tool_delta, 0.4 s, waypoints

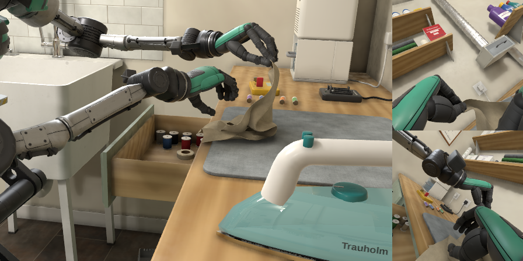R 54 238 946, 48 73 48, 53 -68 51, 30, tips 15 24 124, 21 68 125, 4 70 125, -13 71 122, -27 72 109. L 163 138 952, 71 52 -48, -43 86 29, 0, tips 22 -43 124, 17 -52 126, 5 -43 122, -13 -47 121, -28 -49 109. Camera 471, 1 31 95, 100 -3 0

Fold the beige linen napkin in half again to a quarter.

R501507526500501499502t500499501i500501501m500499500r500500500l500500500 L500500500t496481491i503516494m500500500r500500500l500499500
